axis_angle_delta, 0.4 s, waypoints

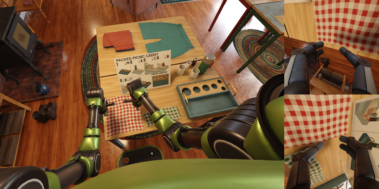R 489 -65 869, 34 -2 -94, 94 -5 34, 40, tips 0 -29 145, 12 28 147, -12 28 147. L 502 159 868, 37 -2 -93, -93 4 -38, 40, tips 0 29 146, 12 -28 146, -12 -28 147. Base. Camera 95 -11 1749, 45 -11 -89, -23 -97 0

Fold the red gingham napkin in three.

right position: 1.3 0.2 -7.5; rotation: 0.07 1.00 0.02 18.4; gripper: 4.6; thumb: 0.0 -0.3 0.0; index: 0.0 0.3 0.0; middle: 0.0 0.3 0.0
left position: 1.0 -0.7 -7.4; rotation: 0.05 1.00 0.00 20.3; gripper: 4.6; thumb: 0.0 0.3 0.0; index: 0.0 -0.3 0.0; middle: 0.0 -0.3 0.0
base: 0.0 0.1 0.0
